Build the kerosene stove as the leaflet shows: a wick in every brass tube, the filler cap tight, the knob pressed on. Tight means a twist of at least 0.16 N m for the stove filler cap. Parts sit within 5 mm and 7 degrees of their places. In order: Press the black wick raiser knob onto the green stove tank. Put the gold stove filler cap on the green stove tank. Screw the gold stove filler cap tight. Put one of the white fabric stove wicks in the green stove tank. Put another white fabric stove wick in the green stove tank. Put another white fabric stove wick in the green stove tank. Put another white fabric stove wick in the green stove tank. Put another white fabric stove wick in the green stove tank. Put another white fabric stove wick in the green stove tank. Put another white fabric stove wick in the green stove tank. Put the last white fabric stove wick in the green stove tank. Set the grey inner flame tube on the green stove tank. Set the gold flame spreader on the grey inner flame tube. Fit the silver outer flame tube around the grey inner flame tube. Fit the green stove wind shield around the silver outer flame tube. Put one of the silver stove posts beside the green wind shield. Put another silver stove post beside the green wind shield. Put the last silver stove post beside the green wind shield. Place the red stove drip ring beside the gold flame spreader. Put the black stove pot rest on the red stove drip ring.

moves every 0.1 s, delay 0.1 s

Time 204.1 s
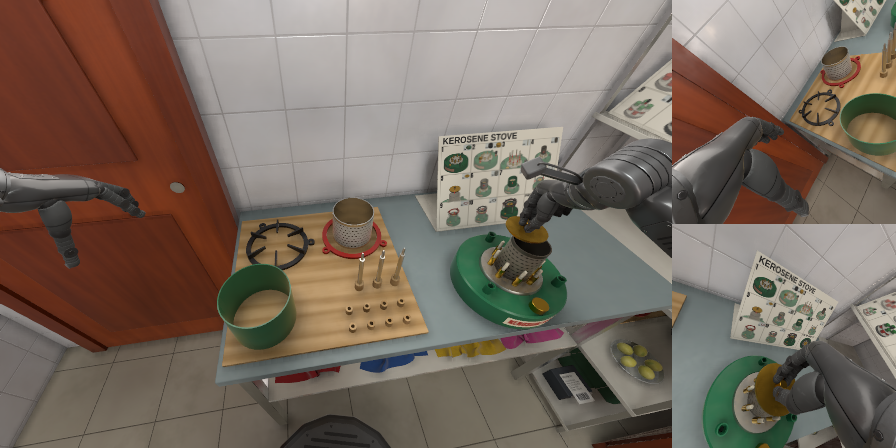C545 R602599350500600500537500593004t516537624i524553625m506558625r489543556l478542551e629574261 L403581326500600500466500406096t515512623i521394624m504394625r487393622l472396602e368584252 E505545

R521510501500504499500
R508518501
R503521500e502501494
R500515499
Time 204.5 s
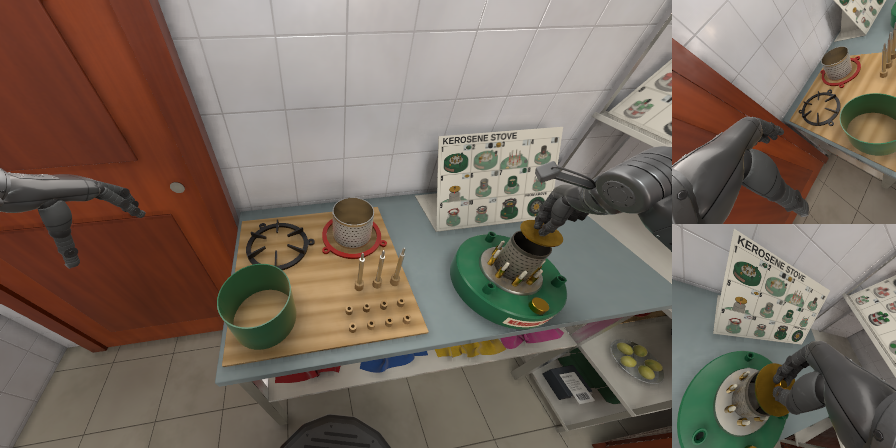C545 R612602351500600500543500590004t516537624i524553625m506558625r489543556l478542551e631574258 L403581326500600500466500406096t515512623i521394624m504394625r487393622l472396602e368584252 E505545

R500507499
hold
hold
hold
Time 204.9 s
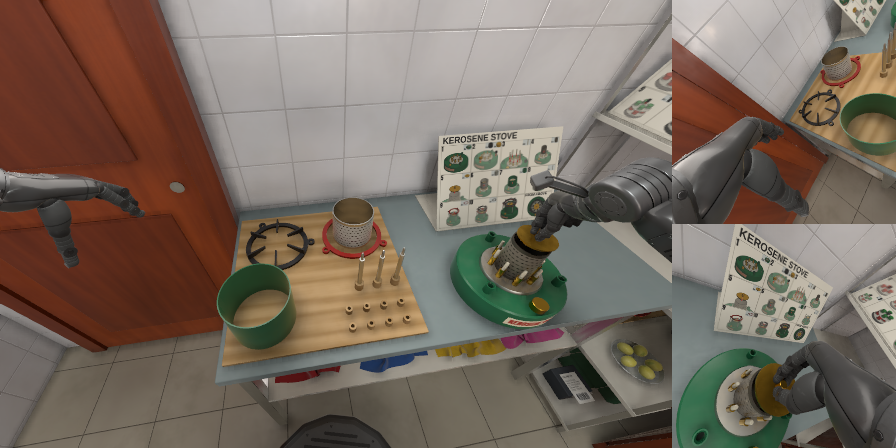C545 R612606351500600500543500590004t516537624i524553625m506558625r489543556l478542551e631574257 L403581326500600500466500406096t515512623i521394624m504394625r487393622l472396602e368583252 E505545

hold
hold
R499499501t499510497
hold
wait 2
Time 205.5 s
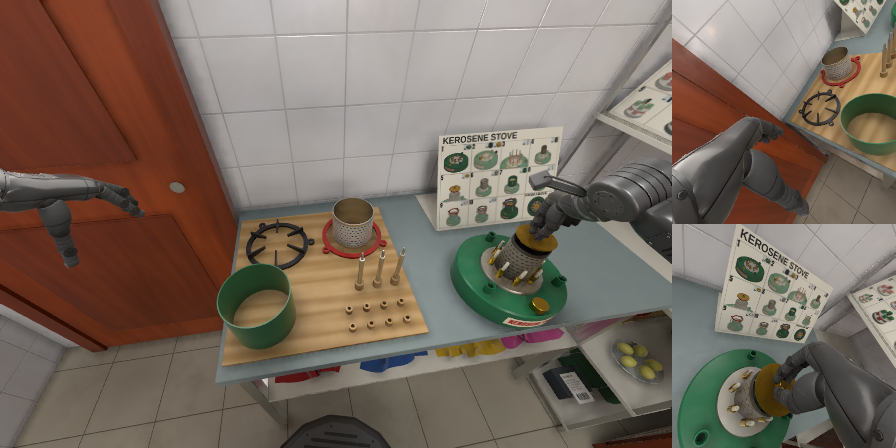C545 R611606351500600500543500590004t515536624i524553625m506558625r489543556l478542551e631574257 L403581326500600500466500406096t515512623i521394624m504394625r487393622l472396602e368583252 E505545

R500500500501501500500
R499502500502501499500
R499504500502500499500
R499505499
R500505499501500500500
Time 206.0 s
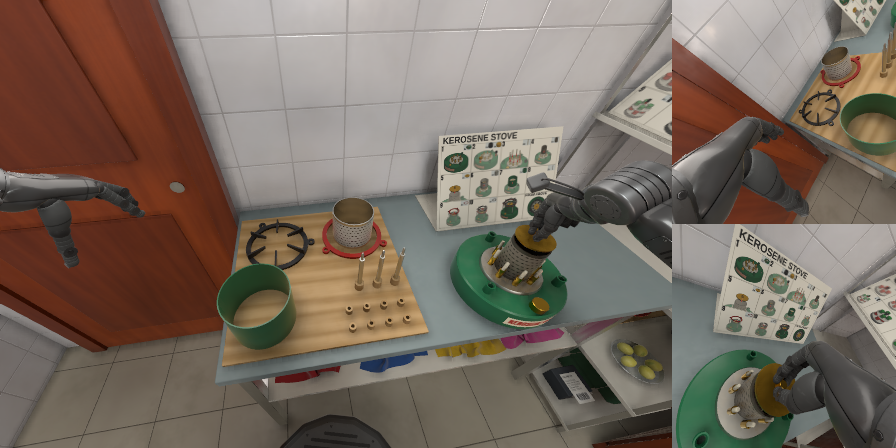C545 R611607351501600502544498590004t515536624i524553625m506558625r489543556l478542551e631574257 L403581326500600500466500406096t515512623i521394624m504394625r487393622l472396602e368583252 E505545

R500506500
R501506500
R500505500
R500503500
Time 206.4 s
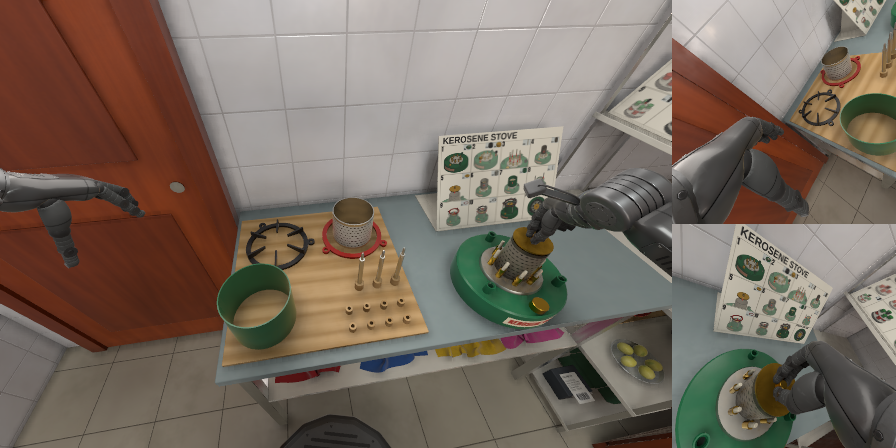C545 R611609351501600503544497590004t515536624i524553625m506558625r489543556l478542551e631575256 L403581326500600500466500406096t515512623i521394624m504394625r487393622l472396602e368583252 E505545

R500501500
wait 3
Rt500507498i499497499m500495498
Rt500502499i500499499m500498499
Rt500499500i500501500m500501500
Rt500499500i500501500m500501500
Rt500498500i500502500m500502500
Rt500497500i500503500m500502500
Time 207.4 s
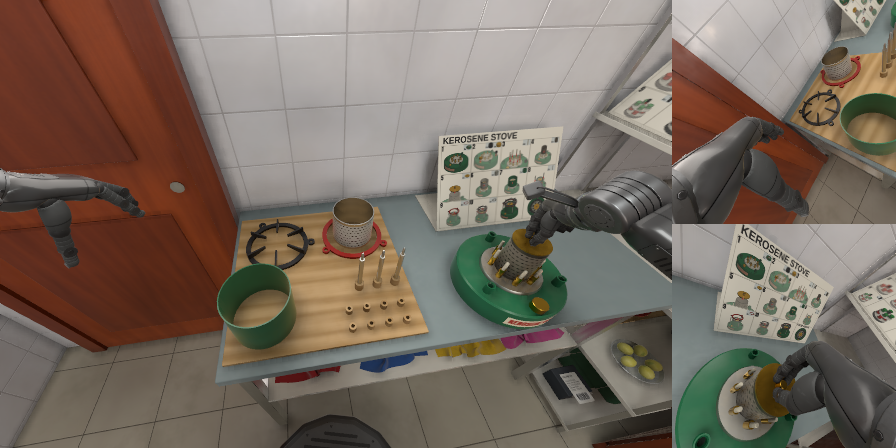C545 R611610351501600503544497590007t515535624i524555625m506560625r489543556l478542551e631575256 L403581326500600500466500406096t515512623i521394624m504394625r487393622l472396602e368583252 E505545

Rt500494500i500508500m500506500r500499501l500499501
Rt500492500i500510500m500506500
Rt500492500m500503500r500498506l501498505
Rt500493500r500499504l501499504
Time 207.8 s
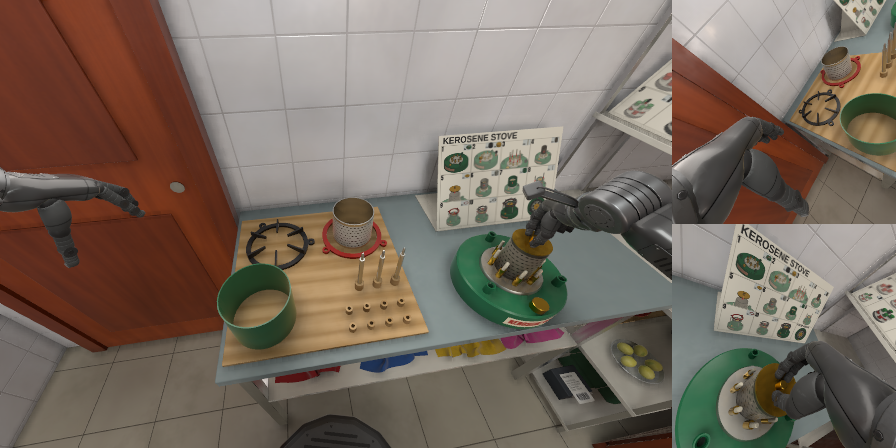C545 R611610351501600503544497590018t515531624i524562625m506565625r490542557l478541551e631575256 L403581326500600500466500406096t515512623i521394624m504394625r487393622l472396602e368583252 E505545

R500498500r500499507l501499506
R500491500t500497501
R499482500t500500501r500499503l501499503
R497479502500499500500t500504500r500500502l500500502
